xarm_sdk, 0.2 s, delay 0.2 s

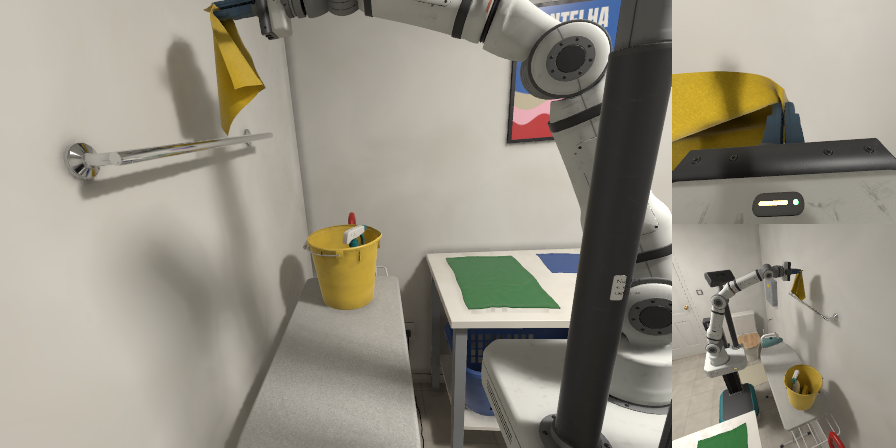R 178 685 1703, 0 100 -5, 0 5 100, 3. Camera -470 416 1492, 94 14 -30, 12 -99 -9
arm.set_servo_cartesian([177.6, 684.7, 1703.0, 92.8, 0.3, 179.9])
arm.set_gripper_position(20)

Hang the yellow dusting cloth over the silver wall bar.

arm.set_servo_cartesian([176.8, 761.3, 1689.8, 88.0, 0.3, 179.9])
arm.set_gripper_position(45)
